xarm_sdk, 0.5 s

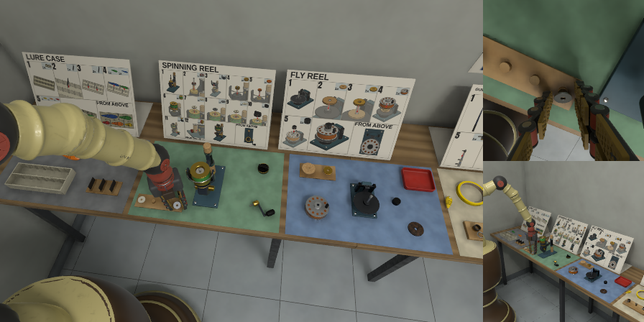R 396 -300 27, 0 -1 -100, 18 -98 1, 31. Base. Camera -58 -470 932, 54 -7 -84, -17 -99 -2
arm.set_servo_cartesian([396.5, -299.5, 27.0, 179.6, -0.1, 10.4])
arm.set_gripper_position(203)
base.move(0.0, 0.0, 0.0)

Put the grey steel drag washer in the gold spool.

arm.set_servo_cartesian([397.0, -298.9, 31.2, 180.0, -0.3, 10.4])
arm.set_gripper_position(138)
base.move(0.0, -0.1, 0.0)
